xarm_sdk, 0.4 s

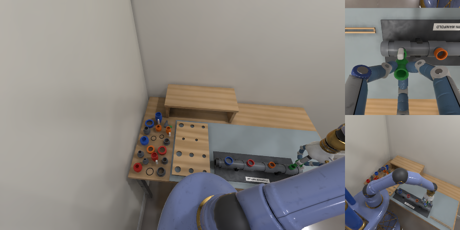R 333 -418 160, 1 -1 -100, 50 86 -1, 17, tips 0 -18 145, 13 7 144, -13 9 144. Base. Camera 15 158 841, 61 6 -79, 10 -100 0
arm.set_servo_cartesian([332.8, -417.6, 159.8, -179.7, 0.7, 149.7])
arm.set_gripper_position(100)
arm.move_thumb(0.0, -17.8, 145.0)
arm.move_index(12.9, 7.5, 144.0)
arm.move_middle(-13.4, 9.2, 144.1)
base.move(0.0, 0.0, 0.0)

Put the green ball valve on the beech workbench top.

arm.set_servo_cartesian([333.8, -409.8, 160.3, -179.8, 0.7, 148.9])
arm.set_gripper_position(11)
arm.move_thumb(0.0, 2.1, 133.5)
arm.move_index(-6.7, -6.5, 129.5)
arm.move_middle(6.4, -8.6, 128.6)
base.move(0.0, 0.1, 0.0)
